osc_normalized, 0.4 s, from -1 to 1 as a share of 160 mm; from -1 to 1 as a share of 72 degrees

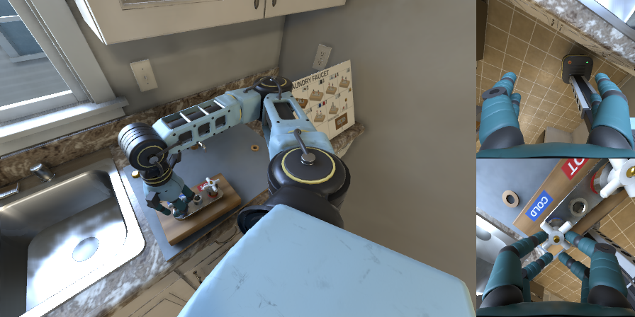R 348 -208 117, 0 0 -100, -96 -28 0, 25, tips 19 -20 131, 19 22 131, -19 12 129, -19 -12 128. L 350 321 329, 0 0 -100, 0 -100 0, 112, tips 19 66 131, 19 -66 131, -19 -66 131, -19 66 131. Base. Head -63 47. Camera 89 -71 564, 31 -61 -73, -89 -45 0

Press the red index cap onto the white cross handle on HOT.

[-0.007, 0.000, 0.043, 0.000, 0.000, 0.000, 0.41, 0.000, -0.011, 0.000, 0.000, -0.011, 0.000, 0.000, 0.037, 0.008, 0.000, -0.037, 0.008, 0.000, 0.000, 0.000, 0.000, 0.000, 0.000, -1.00, 0.000, 0.000, 0.000, 0.000, 0.000, 0.000, 0.000, 0.000, 0.000, 0.000, 0.000, 0.000, 0.000, 0.000, 0.000, 0.000, 0.000]
